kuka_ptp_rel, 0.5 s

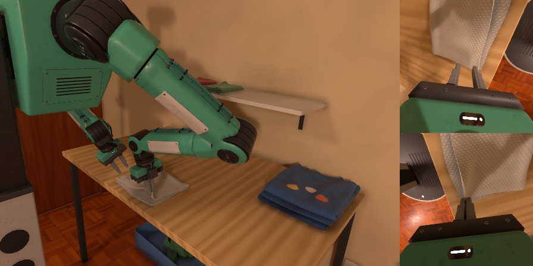R joints 45 30 -106 116 28 -80 10, 310 -77 51, 14 -1 -99, 99 0 14, 3. L joints 33 41 -101 123 -2 -82 8, 321 140 67, 46 1 -89, -89 0 -46, 29. Torso joints 808. Base. Camera -214 -808 584, 69 65 -32, 69 -72 4

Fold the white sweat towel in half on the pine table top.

R: PTP_REL {A1 1.06, A2 1.07, A3 0.92, A4 0.77, A5 1.37, A6 -0.07, A7 -1.16}
R: GRIP(0.0)
